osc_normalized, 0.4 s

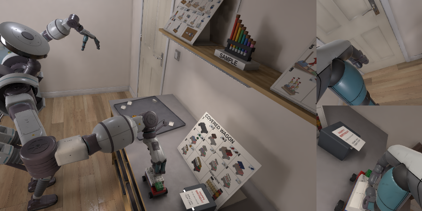R 631 -774 107, 0 -5 -100, -11 -99 5, 0, tips 24 44 133, 27 73 136, 9 55 92. L 600 481 330, 0 0 -100, -98 -18 0, 119, tips 21 14 152, 30 -130 154, 6 -130 154. Camera 269 -1279 866, 46 71 -53, 87 -47 11

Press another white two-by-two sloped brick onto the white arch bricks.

[0.004, 0.011, 0.121, 0.000, 0.000, 0.000, 1.00, 0.000, 0.000, 0.000, 0.000, 0.000, 0.000, 0.000, 0.000, 0.000, 0.000, -0.001, 0.000, 0.000, 0.000, 0.000, -1.00, 0.000, 0.000, 0.000, 0.000, 0.000, 0.000, 0.000, 0.000, 0.000]
